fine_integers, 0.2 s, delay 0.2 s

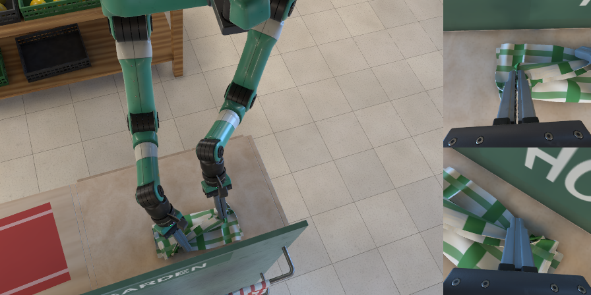R 501 -167 1157, 50 32 -81, 53 -84 0, 0. L 438 -38 1197, 52 8 -85, 15 -99 0, 2. Base. Camera 810 -250 2488, -41 19 -89, 27 96 8
50120,-16679,115679,-27210,-7892,-8882,0,43751,-3785,119720,-29724,-2243,-8486,196,0,0,0

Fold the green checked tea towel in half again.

50080,-16707,115433,-27246,-7881,-8834,46,43707,-3386,119597,-29709,-2250,-8472,152,1,17,-1
